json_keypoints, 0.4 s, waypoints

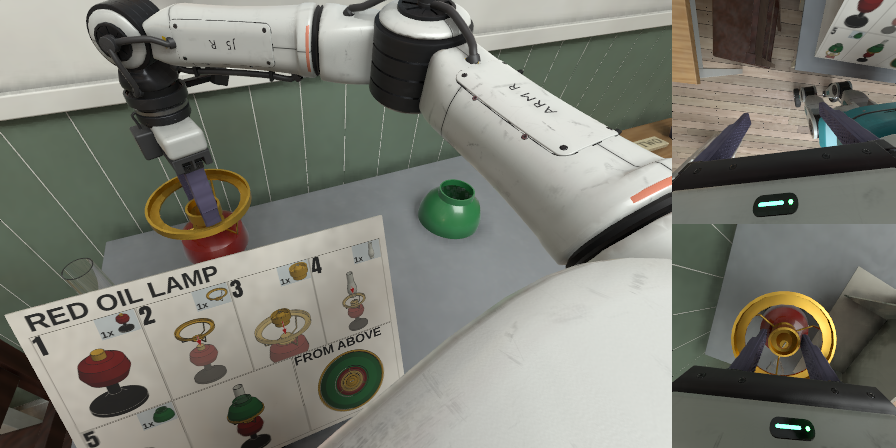R 572 -105 1001, 0 -1 -100, -100 -2 0, 63. L 211 307 1133, 0 0 -100, 0 -100 0, 128. Base. Head -37 45. Camera 135 -49 1352, 57 -42 -71, -60 -80 0
{"right": {"points": [572.0, -104.2, 1121.2, 613.8, -104.1, 1001.4, 531.0, -105.7, 1001.1]}, "left": {"points": [210.6, 307.3, 1252.7, 210.7, 233.2, 1132.7, 210.6, 381.2, 1132.6]}, "base": [0.0, 0.0, 0.000], "head": [-0.644, 0.785]}

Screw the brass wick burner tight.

{"right": {"points": [572.4, -104.8, 1118.7, 604.7, -104.8, 998.8, 541.1, -105.8, 998.5]}, "left": {"points": [210.5, 307.1, 1252.8, 210.6, 233.1, 1132.8, 210.5, 381.1, 1132.7]}, "base": [-0.1, 0.0, 0.000]}
